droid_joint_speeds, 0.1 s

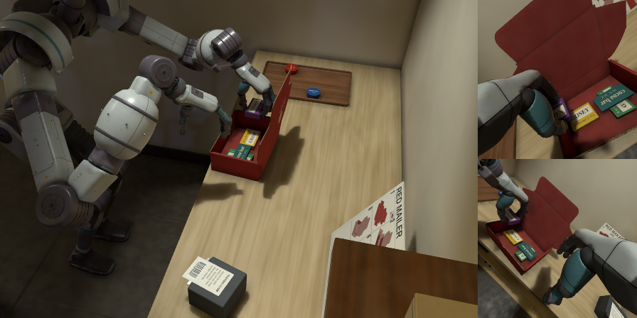R joints 73 47 -26 133 54 -101 38, 618 -201 1030, 0 0 -100, 97 25 0, 101, tips 22 -2 154, 30 118 155, 6 119 155. L joints 73 28 -38 117 30 -100 41, 724 77 929, 0 0 -100, -99 12 0, 49, tips 23 -21 153, 30 -91 155, 6 -91 155. Torso joints 401. Base. Camera 969 -1324 1979, -15 72 -67, 97 23 2

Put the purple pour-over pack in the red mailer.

[0.03, -0.01, 0.00, 0.00, 0.01, -0.02, 0.01, 0.15, 0.000, 0.000, 0.000, 0.000, 0.000, 0.000, 0.000, 0.000, 0.000, 0.15, -0.33, -0.24, -0.09, -0.23, -0.21, 0.28, 0.71, 0.000, 0.000, 0.000, 0.000, 0.000, 0.000, 0.000, 0.000, 0.000, -0.009, 0.000, 0.000, 0.00]
